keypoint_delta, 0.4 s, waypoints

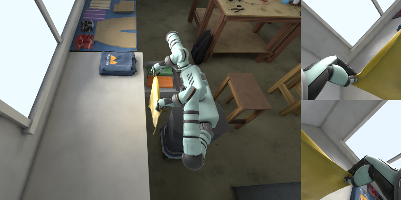R 73 723 639, -22 97 -2, -97 -23 -8, 0, tips 13 32 104, 17 40 105, 3 39 106. L 93 722 398, -21 98 -1, 97 21 8, 0, tips 13 -32 105, 19 -42 106, 3 -39 105. Base. Camera 1932, 5 85 53, 100 -6 0

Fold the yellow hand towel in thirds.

R495553500509501501509502501t504535480i498477486m501487491 L496553499507502500507503500t505464479i496526485m501512493
